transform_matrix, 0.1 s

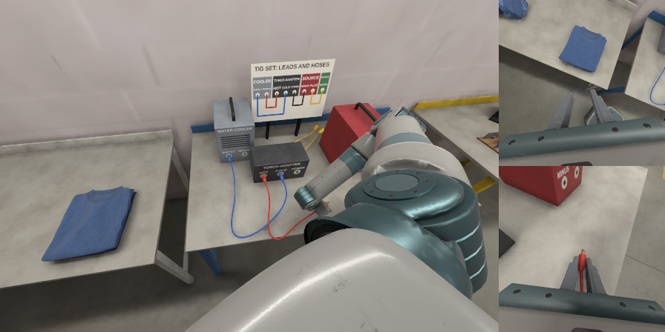R 240 -583 853, -10 -62 -77, -99 15 0, 17. L 482 416 1220, 35 -16 -92, 2 -98 18, 42. Base. Head -37 50. Camera 115 -47 1649, 51 -39 -77, -60 -80 0
right matrix: -0.114 -0.989 -0.096 0.240 -0.766 0.149 -0.625 -0.583 0.632 0.002 -0.775 0.853; gripper: 0.017
left matrix: 0.936 0.023 0.352 0.482 0.084 -0.984 -0.159 0.416 0.343 0.179 -0.922 1.220; gripper: 0.042
base: 0.000 0.000 0.000
head: -0.647 0.873

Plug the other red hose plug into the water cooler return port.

right matrix: 0.013 -0.998 -0.059 0.276 -0.776 0.027 -0.630 -0.564 0.630 0.054 -0.774 0.900; gripper: 0.000
left matrix: 0.936 0.023 0.352 0.481 0.084 -0.984 -0.159 0.416 0.343 0.179 -0.922 1.221
head: -0.646 0.873
